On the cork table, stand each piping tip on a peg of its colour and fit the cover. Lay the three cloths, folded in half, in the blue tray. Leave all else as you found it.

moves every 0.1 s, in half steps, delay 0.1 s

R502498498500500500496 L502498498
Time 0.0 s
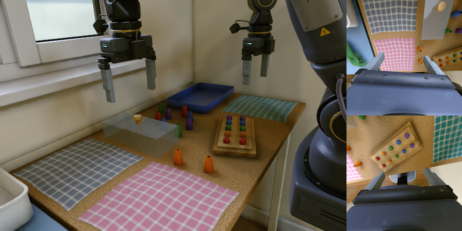C522 R562553447500600500568500573110e632458445 L473545395500600500568500573110e529464344

R496502501
R482508506500502500488
R465516511500506500500
R452518512500508500487
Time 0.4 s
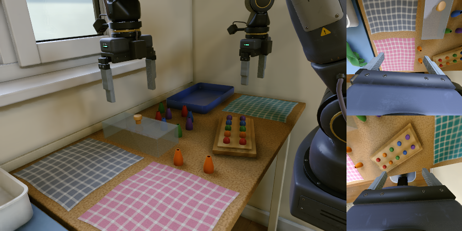C522 R559554448500600500569500572098e629458446 L473545395500600500568500573110e529464344

R437524517500510500500
R424530522500512502488
R416536527502514502500
R418534527502516500488
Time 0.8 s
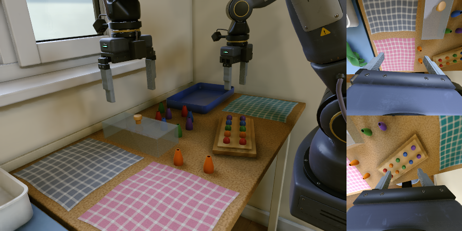C522 R545560452500600499574500567073e616462448 L473545395500600500568500573110e529464344

R418534527500514500500
R416536527500514502489
R418534527502514502500
R418530527502514502500
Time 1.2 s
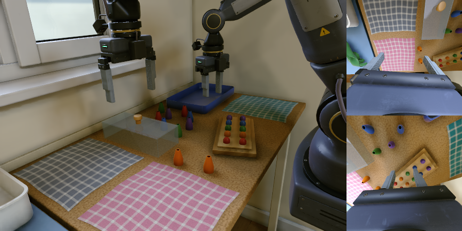C522 R528567458501600500581500559050e599471450 L473545395500600500568500573110e529464344

R422534528500514502500
R433542526500512502500
R453550519502508502500
R474556509502504500500
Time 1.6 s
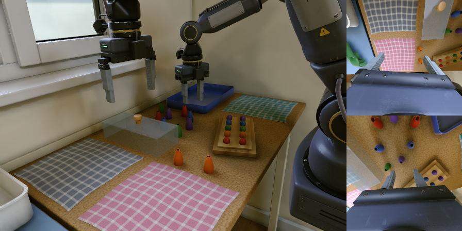C522 R513574463500600500586500551050e584483451 L473545395500600500568500573110e529464344

R491550502
R500540500500500502500
R502524500
R502510500
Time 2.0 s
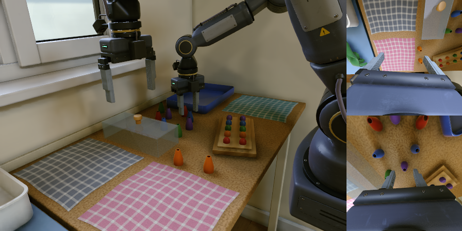C522 R510586464500600500587500550050e578491451 L473545395500600500568500573110e529464344

hold
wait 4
R504496499
hold
hold
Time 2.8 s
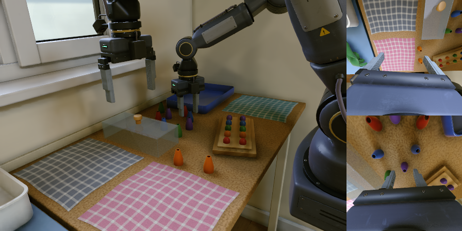C522 R510586464500600500587500550050e578491452 L473545395500600500568500573110e529464344

hold
R504504501
R504512501
R504522501
R502528500
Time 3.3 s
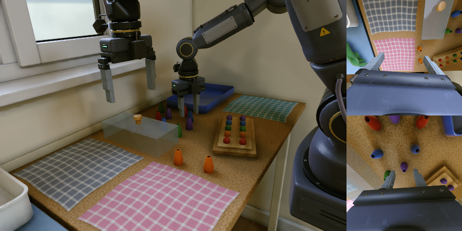C522 R510587464500600500587500550050e578491452 L473545395500600500568500573110e529464344

R502534500
R502536502
R502536500
R502532500
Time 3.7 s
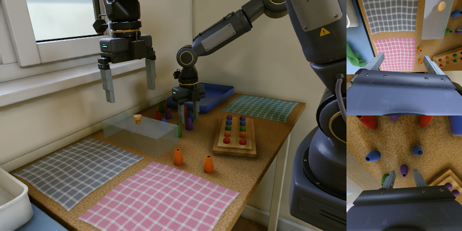C522 R510594464500600500587500550050e576495452 L473545395500600500568500573110e529464344

R504526499
R504518501
hold
hold
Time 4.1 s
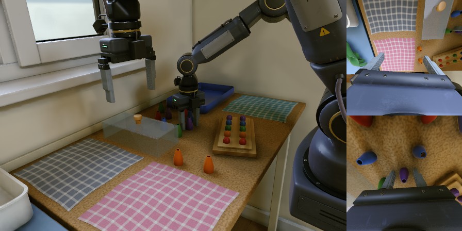C522 R510600464500600500587500550050e575498453 L473545395500600500568500573110e529464344

R502498500
hold
R502498500500502500496
hold
hold
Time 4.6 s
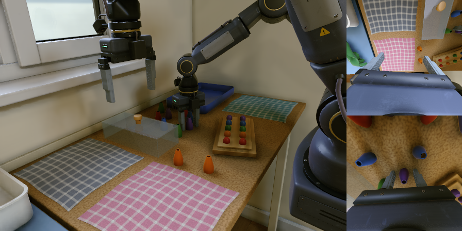C522 R510600464500600500587500549050e574498453 L473545395500600500568500573110e529464344

hold
R504500501500500500496
hold
R502498500500500500496
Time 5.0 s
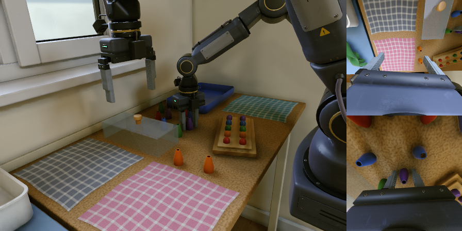C522 R510600464500600500587500549042e574498453 L473545395500600500568500573110e529464344

R502498498
R502498498500500500496
hold
R502498500500500502496
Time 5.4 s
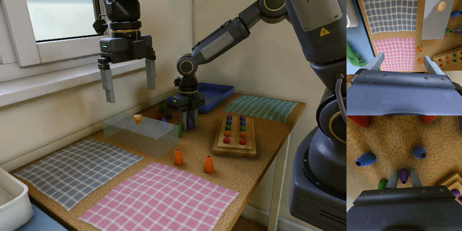C522 R510600464500600500587500549034e574498453 L473545395500600500568500573110e529464344

hold
R502498500500500500496
hold
R502498500500500500496
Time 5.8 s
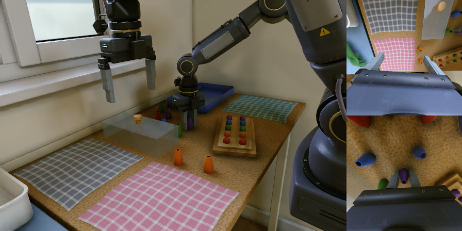C522 R510600464500600500587500549028e574498453 L473545395500600500568500573110e529464344

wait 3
R504484499
R504468499
R504450499
R506436499
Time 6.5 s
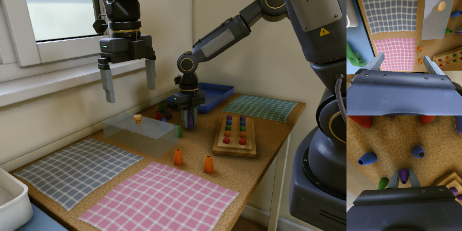C522 R510597464500600500587500549027e575496453 L473545395500600500568500573110e529464344

R506422501
R510416502
R534434505
R562460505
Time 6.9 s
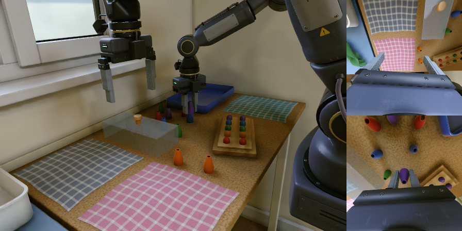C522 R511583464500600500587500549027e580488452 L473545395500600500568500573110e529464344

R587480506
R595490504
R602496503e569454513
R600500501e567460512
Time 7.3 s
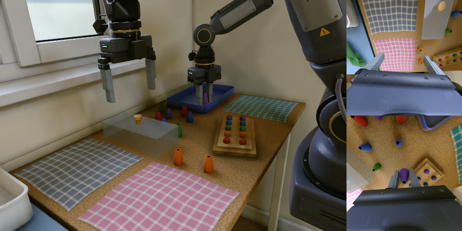C522 R526577466500600500587500549027e592477453 L473545395500600500568500573110e529464344

R600500499
R601502497
R593506495
R587516496
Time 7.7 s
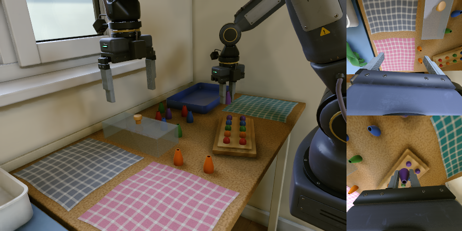C522 R547577465500600500587500549027e607469454 L473545395500600500568500573110e529464344

R558532496
R529544498
R511544498
R504534501
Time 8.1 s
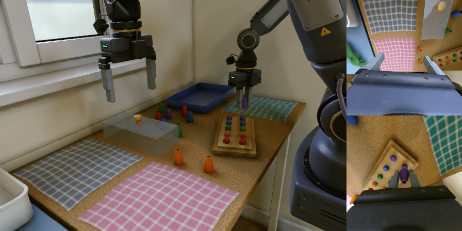C522 R559584465500600500587500549027e611467455 L473545395500600500568500573110e529464344

R504518501
R502506500
hold
hold
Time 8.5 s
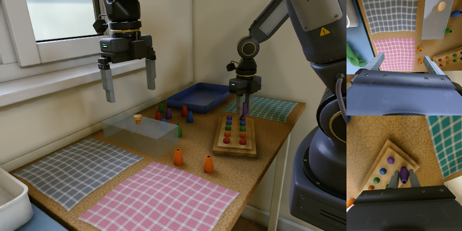C522 R559588465500600500587500549027e608469456 L473545395500600500568500573110e529464344

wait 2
R502502498
R500506500
R500510500
R500510500
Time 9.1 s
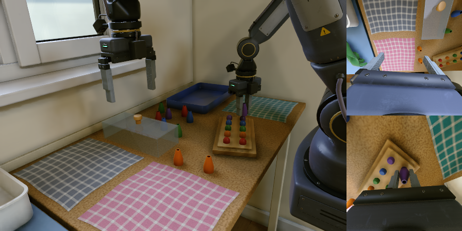C522 R559589465500600500587500549027e608469456 L473545395500600500568500573110e529464344

R502510500
R502510500
R502510500
R502508500
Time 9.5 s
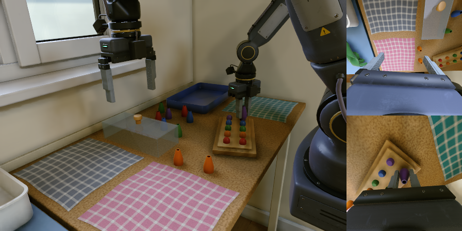C522 R559592465500600500587500549027e606470457 L473545395500600500568500573110e529464344

R500506500
R500506500
R500504500
R502504498
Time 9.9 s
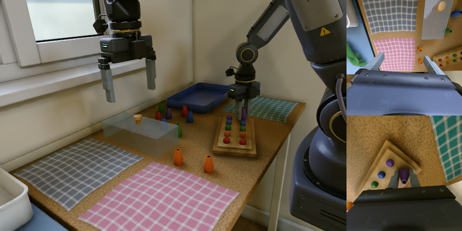C522 R559593465500600500587500549027e605471457 L473545395500600500568500573110e529464344

R502504498
hold
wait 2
R504500499500498500514
R504500499500498500509
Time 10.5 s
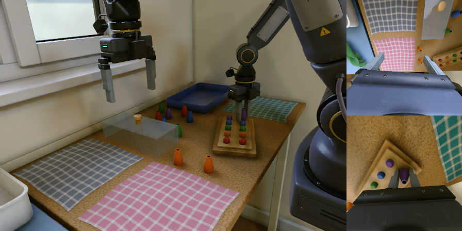C522 R559594465500600500587500549027e604472457 L473545395500600500568500573110e529464344

hold
hold
hold
R500500500
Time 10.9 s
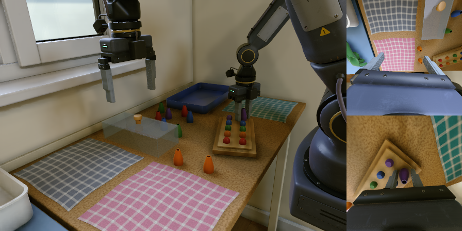C522 R559594465500600500587500550036e604472457 L473545395500600500568500573110e529464344

hold
hold
hold
R502486498
R502472498
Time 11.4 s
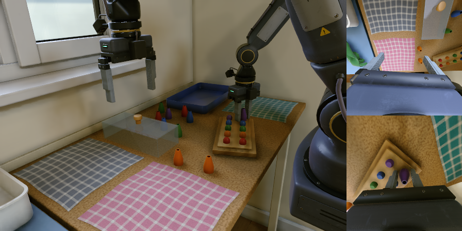C522 R559594465500600500587500550036e604472457 L473545395500600500568500573110e529464344

R500454498
R500446500
R489440504
R476446509500502500503
